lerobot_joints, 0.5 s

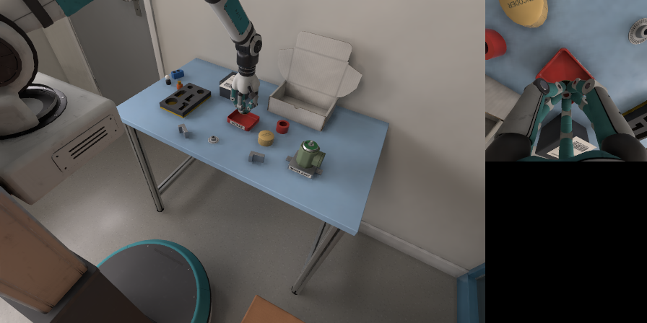R joints 12 67 73 0 40 -86, 678 -136 70, 0 0 -100, 28 96 0, 14, tips 0 -15 146, 14 -4 146, 9 12 147, -8 13 146, -14 -5 147. Torso joints 835. Base. Camera -86 -473 667, 62 27 -74, 44 -89 5
{"j1.pos": 12.4, "j2.pos": 66.8, "j3.pos": 72.9, "j4.pos": -0.3, "j5.pos": 40.3, "j6.pos": -86.1, "grip.pos": 9, "thumb_x.pos": 0.0, "thumb_y.pos": -15.0, "thumb_z.pos": 146.4, "index_x.pos": 14.5, "index_y.pos": -4.5, "index_z.pos": 146.1, "middle_x.pos": 9.1, "middle_y.pos": 12.4, "middle_z.pos": 146.9, "ring_x.pos": -8.4, "ring_y.pos": 12.7, "ring_z.pos": 146.3, "little_x.pos": -14.2, "little_y.pos": -4.6, "little_z.pos": 146.6, "t1.pos": 835.3, "forward.pos": 0.0, "left.pos": 0.0, "turn_left.pos": 0.0}

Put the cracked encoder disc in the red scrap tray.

{"j1.pos": 12.5, "j2.pos": 72.6, "j3.pos": 69.0, "j4.pos": -0.3, "j5.pos": 38.4, "j6.pos": -85.6, "grip.pos": 0, "thumb_x.pos": 0.0, "thumb_y.pos": -2.4, "thumb_z.pos": 139.6, "index_x.pos": -1.6, "index_y.pos": 2.3, "index_z.pos": 136.1, "middle_x.pos": -2.7, "middle_y.pos": -4.8, "middle_z.pos": 134.9, "ring_x.pos": 0.6, "ring_y.pos": -4.3, "ring_z.pos": 134.3, "little_x.pos": 3.7, "little_y.pos": 2.0, "little_z.pos": 134.8, "t1.pos": 835.3, "forward.pos": 0.0, "left.pos": 0.1, "turn_left.pos": 0.0}
